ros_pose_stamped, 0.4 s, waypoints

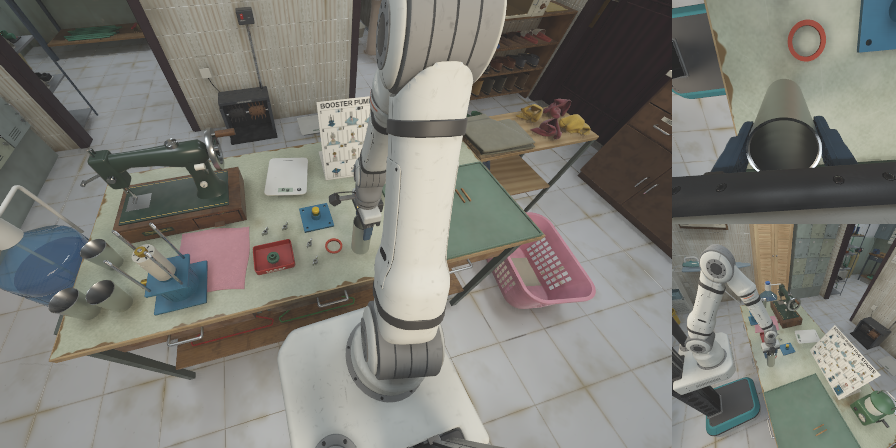R 407 -85 149, 0 0 -100, 100 -4 0, 60. Base. Camera -6 128 802, 56 -17 -81, -30 -96 0
pose: {position: {x: 0.4074, y: -0.0853, z: 0.1486}, orientation: {x: -0.721, y: -0.693, z: 0.002, w: 0.001}}
gripper: {position: 0.0598}
base: {forward: 0.0000, left: 0.0000, turn_left: 0.000}

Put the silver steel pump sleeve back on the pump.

pose: {position: {x: 0.4156, y: 0.0427, z: 0.2232}, orientation: {x: -0.721, y: -0.693, z: 0.002, w: 0.000}}
gripper: {position: 0.0499}
base: {forward: 0.0001, left: 0.0000, turn_left: 0.000}
